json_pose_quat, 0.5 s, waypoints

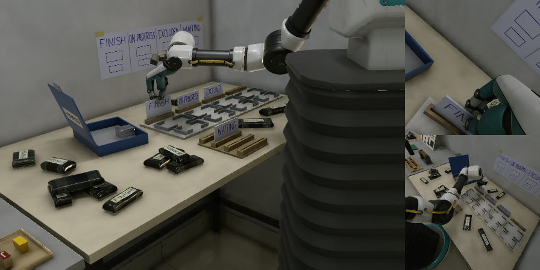R 504 -535 80, 2 -4 -100, 80 -60 4, 0, tips 16 40 124, 24 54 125, 9 52 124, -10 43 56, -22 42 51. Base. Camera 293 804 476, 4 -93 -37, -100 -4 -3
{"arm": {"position": [0.504, -0.535, 0.080], "rotation": [0.023, 0.896, 0.444, -0.001], "gripper": 0.000, "thumb": [0.016, 0.040, 0.124], "index": [0.024, 0.054, 0.125], "middle": [0.009, 0.052, 0.124], "ring": [-0.010, 0.043, 0.056], "little": [-0.022, 0.042, 0.051]}, "base": [0.000, 0.000, 0.000]}

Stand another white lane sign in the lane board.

{"arm": {"position": [0.504, -0.535, 0.076], "thumb": [0.016, 0.058, 0.117], "index": [0.022, 0.047, 0.123], "middle": [0.005, 0.040, 0.118], "ring": [-0.011, 0.042, 0.056], "little": [-0.021, 0.041, 0.052]}}
